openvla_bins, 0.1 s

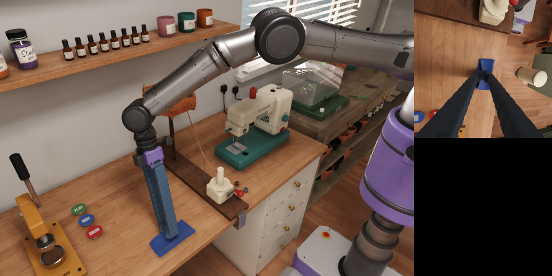R -133 309 987, 15 92 37, 64 20 -74, 14. Camera 1616, 0 -82 -57

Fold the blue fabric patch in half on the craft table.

127 127 128 128 128 128 32
